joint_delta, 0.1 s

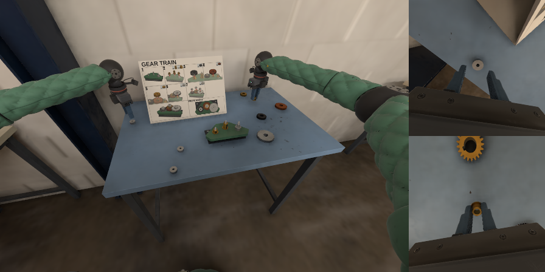R joints 88 33 -88 66 -93 90 0, 995 -268 40, 0 0 -100, 54 -84 0, 19. L joints 82 63 -79 104 87 -94 -4, 763 409 58, 0 0 -100, -71 -71 0, 44. Torso joints 585. Camera 149 5 490, 73 3 -68, 4 -100 0

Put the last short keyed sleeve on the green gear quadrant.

R512521505559507517458481
